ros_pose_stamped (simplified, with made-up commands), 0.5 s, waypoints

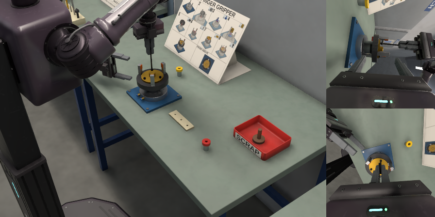R 488 -8 193, 0 0 -100, 95 -33 0, 4. L 425 70 107, 34 -94 0, 0 0 100, 86. Base. Camera -347 -1036 963, 51 59 -63, 73 -68 -4
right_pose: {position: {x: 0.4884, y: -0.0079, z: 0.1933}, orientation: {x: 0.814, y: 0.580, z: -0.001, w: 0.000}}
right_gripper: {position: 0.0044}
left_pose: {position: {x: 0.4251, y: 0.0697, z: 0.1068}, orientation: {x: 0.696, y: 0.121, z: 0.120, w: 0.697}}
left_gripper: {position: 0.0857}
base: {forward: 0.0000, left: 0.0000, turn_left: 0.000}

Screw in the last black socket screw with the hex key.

right_pose: {position: {x: 0.4834, y: -0.0102, z: 0.1937}, orientation: {x: 0.359, y: 0.933, z: -0.001, w: -0.001}}
right_gripper: {position: 0.0000}
left_pose: {position: {x: 0.4255, y: 0.0689, z: 0.1068}, orientation: {x: 0.697, y: 0.121, z: 0.120, w: 0.696}}
